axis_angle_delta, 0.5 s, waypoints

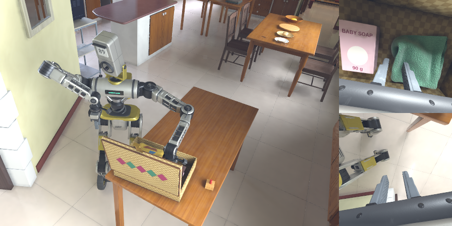R 255 -87 200, 0 0 -100, 100 0 0, 32. L 479 387 33, 3 6 -100, 89 -45 0, 29. Base. Camera 1526 287 1287, -80 4 -60, 0 100 8

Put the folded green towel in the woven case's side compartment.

right position: -0.1 0.0 0.1
left position: 0.0 0.0 -0.1; gripper: 2.2
base: 0.0 0.0 0.0
